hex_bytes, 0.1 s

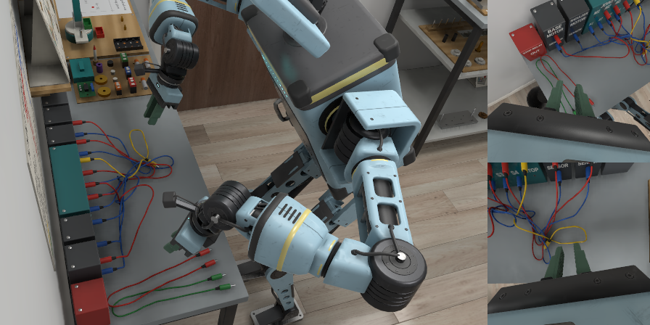R -131 997 1088, -35 92 -19, -47 0 88, 20. L -29 935 641, -46 87 18, 38 1 93, 23. Base. Camera 1110, 9 72 69, 99 -13 0

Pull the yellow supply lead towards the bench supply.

83D81783089D7CF645D09800800800800800800C97800800800
